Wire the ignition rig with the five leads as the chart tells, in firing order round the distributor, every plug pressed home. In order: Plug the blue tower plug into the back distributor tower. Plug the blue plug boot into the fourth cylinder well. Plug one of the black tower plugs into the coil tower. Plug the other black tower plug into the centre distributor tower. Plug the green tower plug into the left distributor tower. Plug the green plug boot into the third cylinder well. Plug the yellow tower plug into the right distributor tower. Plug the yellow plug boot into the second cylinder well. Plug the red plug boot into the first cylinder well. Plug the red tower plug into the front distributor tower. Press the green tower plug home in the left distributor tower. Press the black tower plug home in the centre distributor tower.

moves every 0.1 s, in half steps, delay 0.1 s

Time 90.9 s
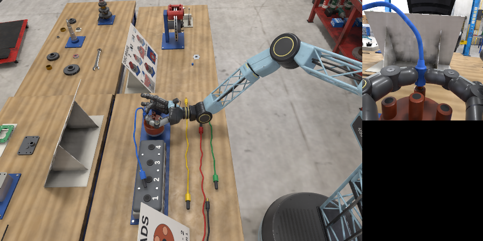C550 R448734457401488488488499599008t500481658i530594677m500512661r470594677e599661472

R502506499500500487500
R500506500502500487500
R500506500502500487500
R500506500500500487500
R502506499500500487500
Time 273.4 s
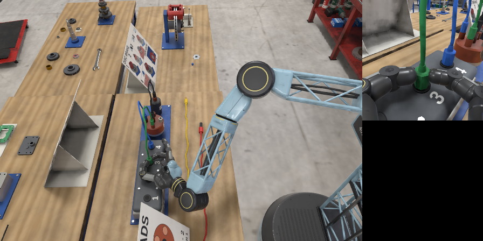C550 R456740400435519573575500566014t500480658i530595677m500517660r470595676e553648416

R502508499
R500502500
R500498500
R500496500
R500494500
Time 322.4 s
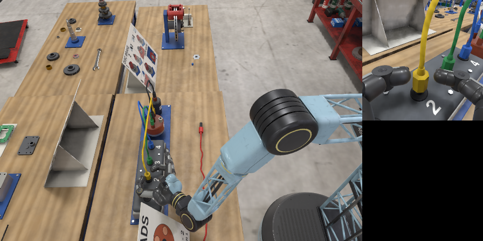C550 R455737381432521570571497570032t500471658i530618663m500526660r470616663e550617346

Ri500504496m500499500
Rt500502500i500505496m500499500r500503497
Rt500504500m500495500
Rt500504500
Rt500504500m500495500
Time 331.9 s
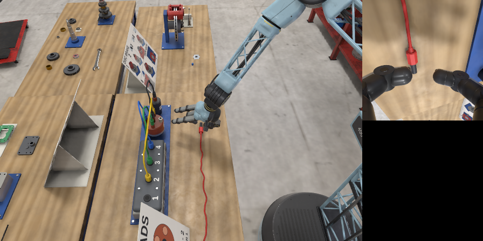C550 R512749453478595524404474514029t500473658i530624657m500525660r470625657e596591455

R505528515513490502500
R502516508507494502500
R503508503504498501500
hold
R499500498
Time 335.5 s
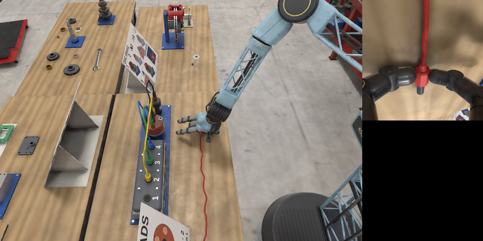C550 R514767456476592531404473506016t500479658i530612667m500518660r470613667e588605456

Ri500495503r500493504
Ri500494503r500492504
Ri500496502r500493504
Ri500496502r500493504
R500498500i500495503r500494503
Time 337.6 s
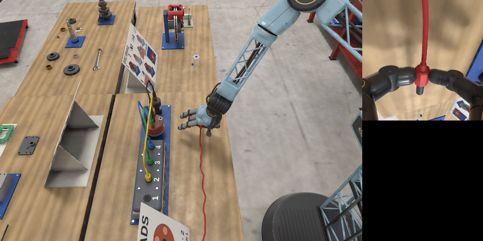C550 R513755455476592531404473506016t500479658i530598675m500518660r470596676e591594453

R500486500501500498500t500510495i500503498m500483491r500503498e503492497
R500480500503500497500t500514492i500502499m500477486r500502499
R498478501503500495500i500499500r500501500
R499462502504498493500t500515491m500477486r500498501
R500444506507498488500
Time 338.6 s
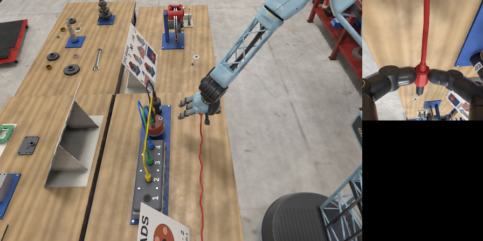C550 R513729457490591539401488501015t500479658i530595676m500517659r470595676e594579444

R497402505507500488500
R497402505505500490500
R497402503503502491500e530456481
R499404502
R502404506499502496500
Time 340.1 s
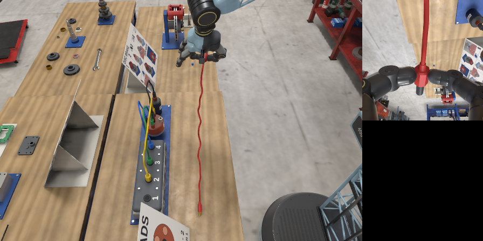C550 R515656460507593537402499520015t500479658i530595676m500517659r470595676e617549430

R506428505491532497500e498500499
R504444501490534495500
R502460501489534493500
R502466499489534493500
R504470499489534493500
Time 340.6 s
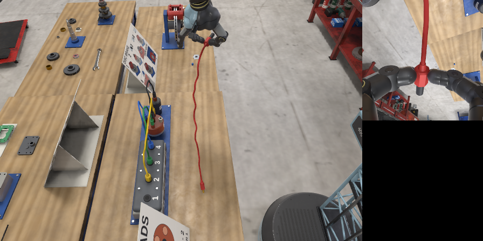C550 R516640461518595525412505546015t500479658i530595676m500517659r470595676e616549429

R504472501489534493500
R505476503488532493500e478524517
R502478501488532493500
R503480503486532494500
R502480501486532496500
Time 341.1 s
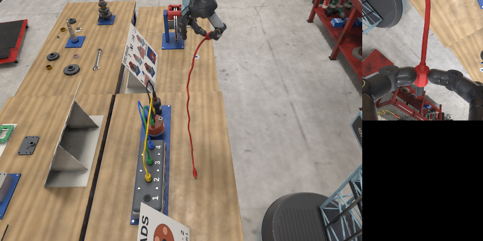C550 R517633460529595508429516569015t500479658i530595676m500517659r470595676e611554432

R504482501486534496500
R506486500484534496500
R504488501485532498500
R504488501485532500500
R504488499484532501500e507514525
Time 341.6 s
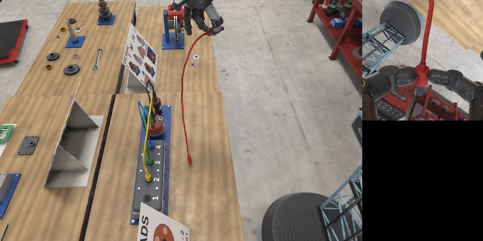C550 R518629460530594487452527584015t500479658i530595676m500517659r470595676e608558435

R504488499482532501500
R504492501482530503500
R504494501483530505500
R505496496483530507500
R503498497483528507500
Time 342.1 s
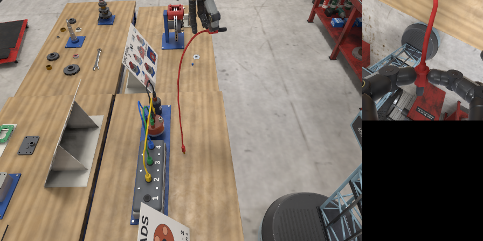C550 R519627459521591466476539589015t500479658i530595676m500517659r470595676e612560441

R501498498487518506500
hold
hold
Rt500516491m500477488r500499500
hold
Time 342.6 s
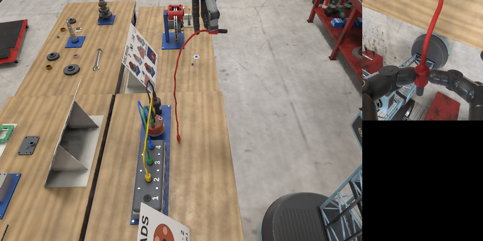C550 R519627458515589458484545588015t500479658i530595676m500517659r470595676e616560443

R501500502
Rm500477485
hold
hold
hold
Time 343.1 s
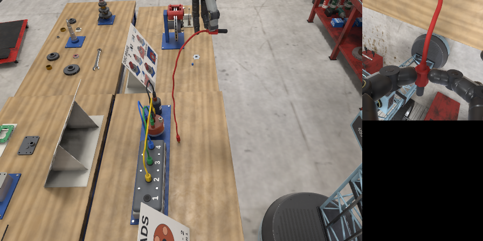C550 R519627459515589457484545588015t500480658i530595676m500518661r470594676e616560443

hold
R500500500498504501500
R502500499494508502500
R504500501489512505500
R504500501485514506500
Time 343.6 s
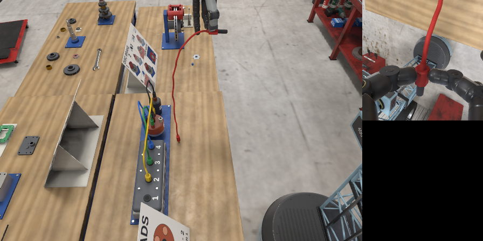C550 R519627459511588454488548587015t500480658i530595676m500518661r470594676e618560445

R506500500483520507500e534502523
R504500499482524510500
R506500500481526512500
R506498498481526512500
R506500498483526513500
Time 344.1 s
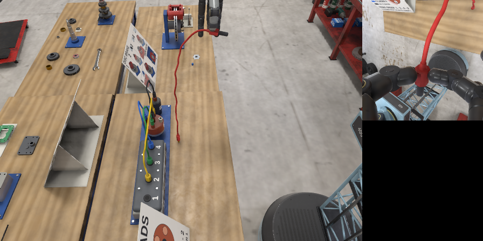C550 R520627458496581441499559581015t500480658i530595676m500518661r470594676e625559449

R505502496484526515500
R507502496486526515500
R507500496487528514500
R504500493488528516500
R505500490488528516500
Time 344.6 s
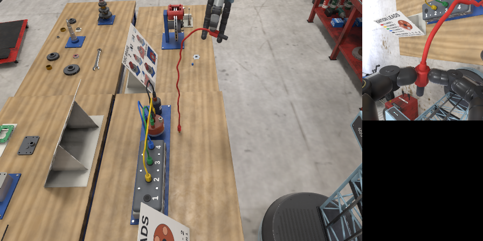C550 R521627457472571435509569572015t500480658i530595676m500518661r470594676e639554450

R507500489491528517500
R505500490492528517500e563474486
R505500488495528518500t500514491m500476484
R504500486497528518500
R504502484497530518500
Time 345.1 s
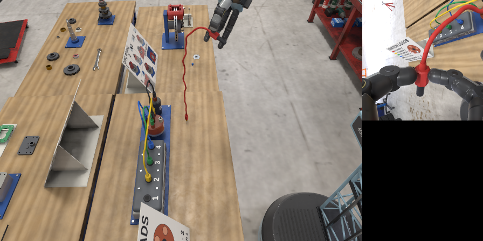C550 R521627454447560440515576563014t500480658i530595676m500517661r470594676e653548447

R503502482499530517500
R503502480501528518500
R504502480501528518500
R504502478501528518500
R503502476504528520500e562498496
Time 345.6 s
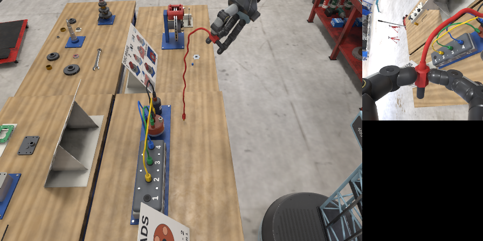C550 R521627450426550456518579558014t500480658i530595676m500517661r470594676e666542440

R498508471508526519500
R497512470510524518500
R497510476508518512500
R498508486504510507500
R497506488504504505500e516522527
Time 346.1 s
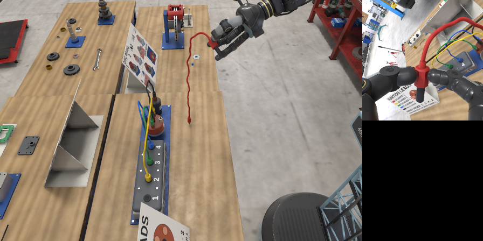C550 R520629444412541474519578559014t500480659i530595676m500517660r470594676e681545444

R495506489503504503500
R497506490503504503500
R497506490503504503500
R498506492503504503500
R497506490
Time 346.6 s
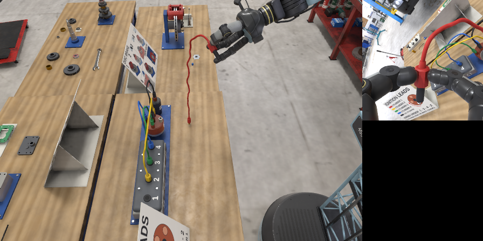C550 R519631442410539479519577561014t500480659i530595676m500517660r470594676e685552452

R496508487503502503500
R494508487503504503500
R496506493503504503500
R498504494503504503500
R497508484504504505500
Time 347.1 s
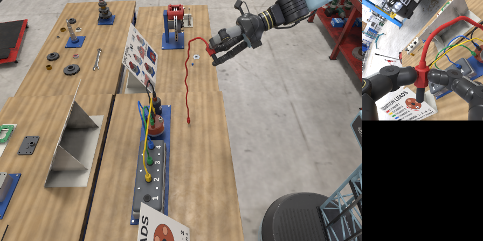C550 R518633440409538482519576562014t500480659i530595676m500517660r470594676e690571468

R495510485504504505500
R493514490506506505500
R491512484507506504500e482578539
R492512479506506507500e480564531
R493514483506506507500
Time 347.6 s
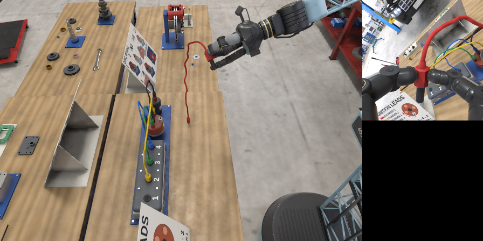C550 R516636436407535489519573565014t500480659i530595676m500517660r470594676e688600485

R489522476509506508500e466560527
R480534462513508509500e444572529
R475542451518512511500e425578528
R476546447520512513500
R476546447521510515500
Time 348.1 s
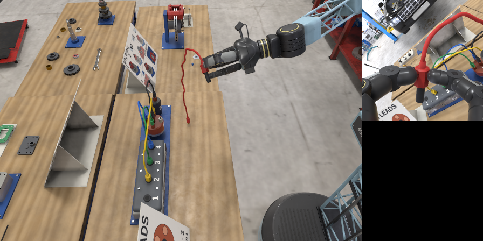C550 R512644428404528499519567572014t500480659i530595676m500517660r470594676e678613490

R474542447522508517500
R473542452519508515500
R475538457517506514500
R482530466514504511500
R488524474511504507500
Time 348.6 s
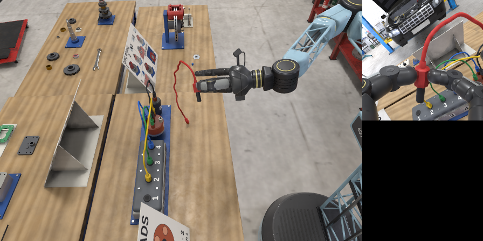C550 R506654416401515508515557581014t500480659i530595676m500517660r470594676e656635494

R493516483507502504500
hold
hold
hold
hold
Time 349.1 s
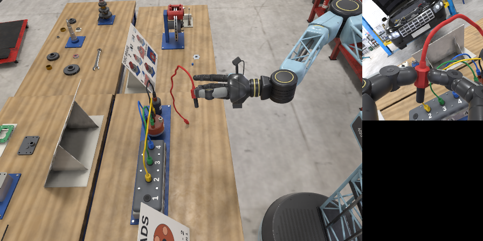C550 R505656413401512510515553583014t500480659i530595676m500517660r470594676e649640493

hold
hold
hold
hold
hold
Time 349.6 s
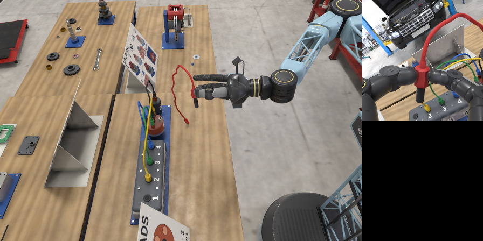C550 R505656413401512510515554583014t500480659i530595676m500517660r470594676e649640493

hold
R495506491503502503500
R490514482506504505500
R483524472508506506500
R477530463511508509500
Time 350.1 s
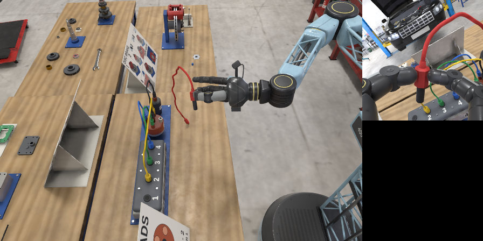C550 R503658411401510511515552584014t500480659i530595676m500517660r470594676e646642493

R474538454512510511500
R470544448514512513500
R470548446514510513500
R470552448516510512500
R469554451515510510500
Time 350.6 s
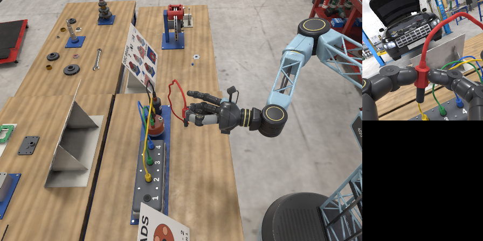C550 R496668400402499520517543589014t500480659i530595676m500517660r470594676e624655486

R466554449515508508500
R467554451515506508500
R468554455514506506500
R467554458514506504500
R466554456515504502500
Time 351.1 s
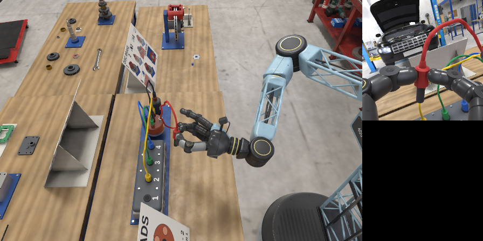C550 R488682388404489525520532593014t500480659i530595676m500517660r470594676e604666474

R467556458515502500500e451532456
R468556462514502498500
R468558463512502497500
R466558462513502496500
R464558465513502494500
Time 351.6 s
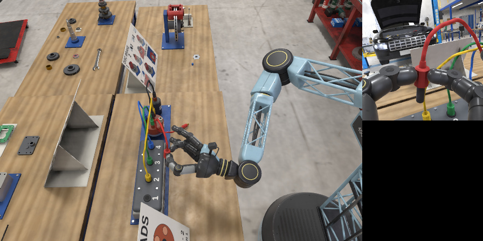C550 R478698376404486526523519595014t500480659i530595676m500517660r470594676e588675460

R465556467513500494500
R466556468513500494500
R466560468513500494500
R466564470513500494500
R467562472510500493500
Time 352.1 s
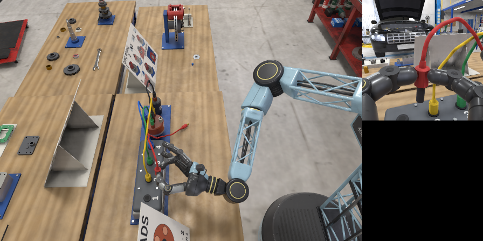C550 R470712369404487525524508597014t500480659i530595676m500517660r470594676e580678451

R470556477510500493500e479524464
R475546480508500493500
R484534488507500494500
R489524493505500496500
R495512497
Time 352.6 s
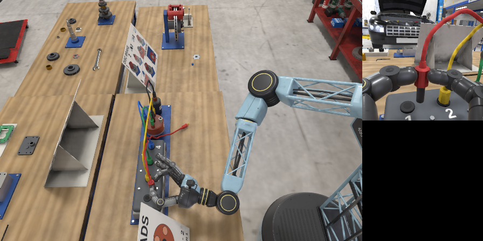C550 R463724364404490524525499597014t500480659i530595676m500517660r470594676e575684442

R498504499501500498500
hold
hold
R499504498
R497506497500502500500
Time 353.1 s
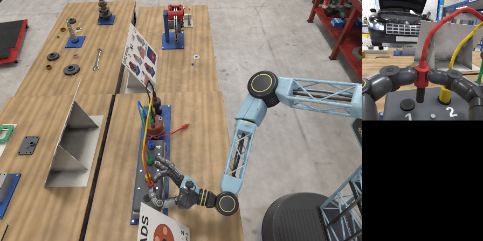C550 R463726363403490524525498597014t500480659i530595676m500517660r470594676e574684441

R494510493500504500500e488504481
R491512490498506501500e480498475
R486512487
R483512486500504500500
R486512487
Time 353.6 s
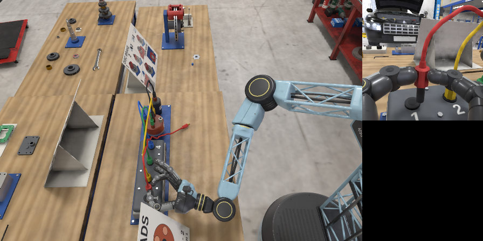C550 R460729361404490528528498596014t500480659i530595676m500517660r470594676e571685436

R488510489
R491506490
R492504494
hold
hold
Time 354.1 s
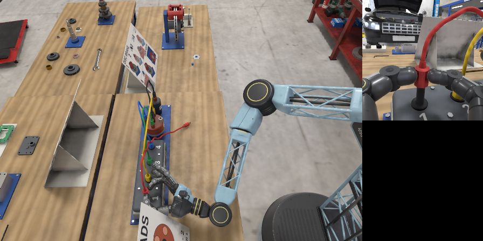C550 R458731359405490529529498596014t500480659i530595676m500517660r470594676e569686433

hold
R498500501
hold
hold
R500502500
R500504500
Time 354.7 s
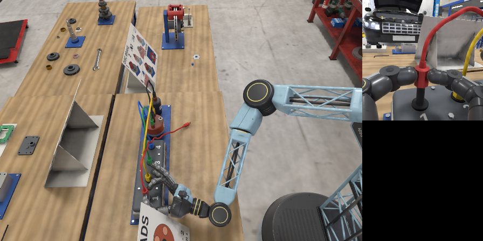C550 R457731359405490528529498596014t500480659i530595676m500517660r470594676e569686432

R500506500
R500508500
R500508500
R500508500e494496495
R500510500e491488492
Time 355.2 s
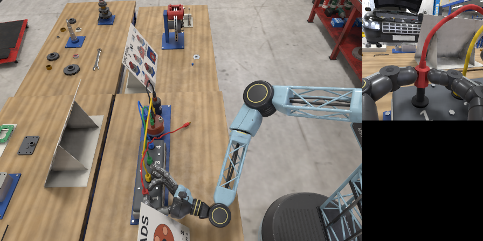C550 R457733359405490528529498596014t500480659i530595676m500517660r470594676e569687432

R500508500
R500506500
R500508500
R500506500
hold
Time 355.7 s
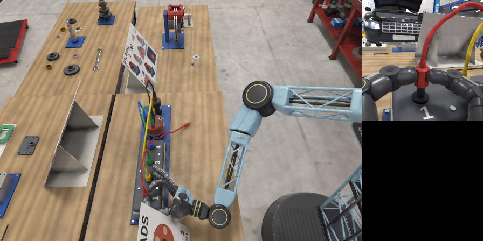C550 R457735359405490528529498596014t500480659i530595676m500517660r470594676e568686431

R500504500
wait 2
R500504500
R500506500
R500508500
R500510500
hold
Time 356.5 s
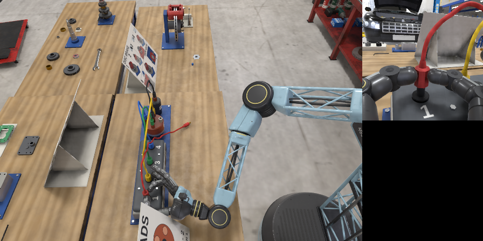C550 R457735359405490528529498596014t500480659i530595676m500517660r470594676e568686430

hold
hold
Rt500507496m500487493
R500502500t500501500m500499500
Rt500499500m500501500
hold
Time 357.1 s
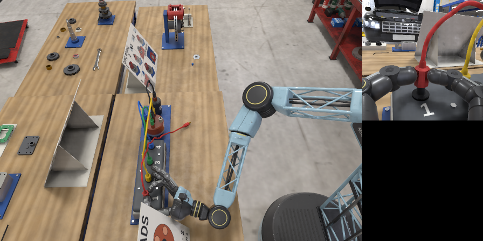C550 R457736359405490528529498596014t500480659i530595676m500517660r470594676e568687430

R500500500t500498500m500502500
Rt500498500i500502499m500502500r500502499
Rt500495500i500504498m500505500r500504498
Rt500493500i500515492m500507500r500517491
Rt500495499i500517491r500520489
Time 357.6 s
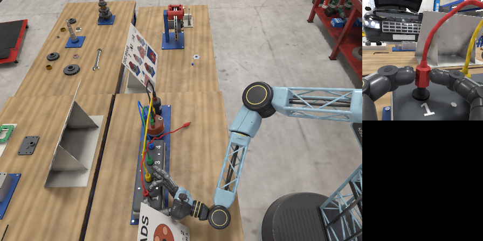C550 R457736359405490528529498596021t500477659i530597675m500521660r470597675e568687430

Ri500516490r500516490
Ri500515490m500501500r500514490
Ri500512491r500510492
Ri500509493r500508494
hold
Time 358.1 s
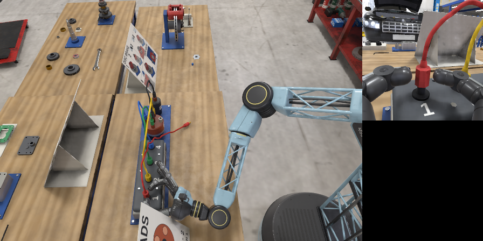C550 R457736359405490528529498596030t500473658i530623658m500525660r470622659e568687430

R500500500499500498500r500502498
R500500500496498495500
R498498501495496489500r500501499
R499496502493496483500
R499494502491496478500
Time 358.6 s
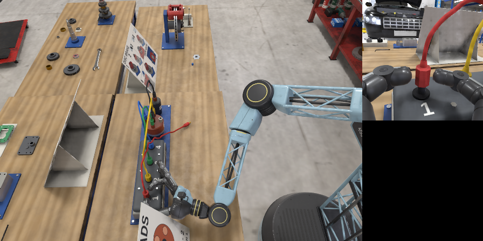C550 R457736359404498527527499596030t500472658i530624657m500525660r470625657e569685433

R497496503491498471500
R497496503491498469500
R498496501490498467500
R496494501490498467500
R496496501492498467500
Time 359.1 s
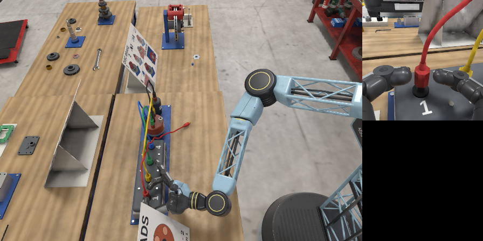C550 R456736359406522525525500597030t500472658i530624657m500525660r470625657e570678438

R494498502492500467500
R496498501492504467500
R498498501491508469500e491478497
R498498499491510469500
R498500499491510469500
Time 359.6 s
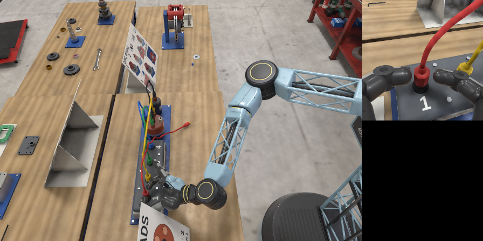C550 R456736360416549525529500596030t500472658i530624657m500525660r470625657e568670439

R496496501491512469500
R498498501489512470500
R498498501487514470500
R498500501488514472500e487498479
R498500501488514472500
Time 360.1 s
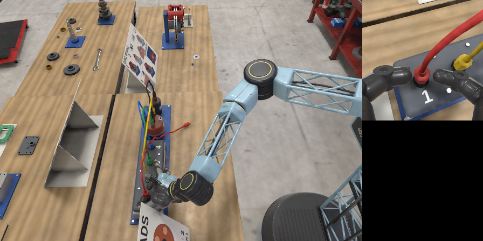C550 R456736360437573527540501591030t500472658i530624657m500525660r470625657e564665434

R498500501488514472500
R498500501488516472500
R498498501489514476500
R499500498487512479500
R502500499489510484500
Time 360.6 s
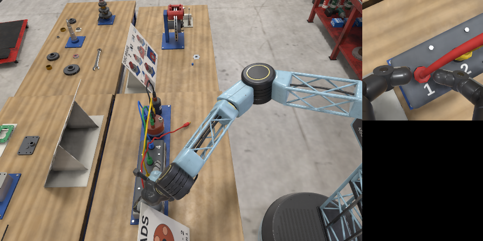C550 R456737360456586526551500586030t500472658i530624657m500525660r470625657e561665430

R500498500492508488500
R501498502496506493500
R500498500499502496500
R500500500
hold
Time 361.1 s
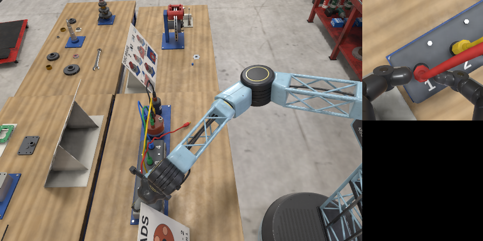C550 R456737360465591523555500583030t500472658i530624657m500525660r470625657e560665427

hold
R497500503
R495500504e500508500
hold
R498500501
hold
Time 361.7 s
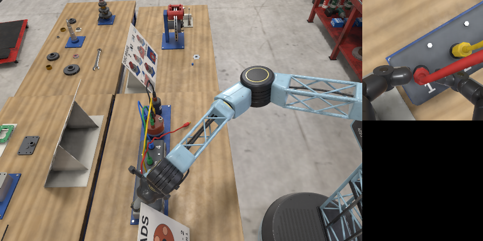C550 R455737360465591523555500584030t500472658i530624657m500525660r470625657e560666427

hold
Rt500502500m500498500
Rt500505500m500495500
Rm500495500
Rt500504500m500495500
Rt500498500m500495500
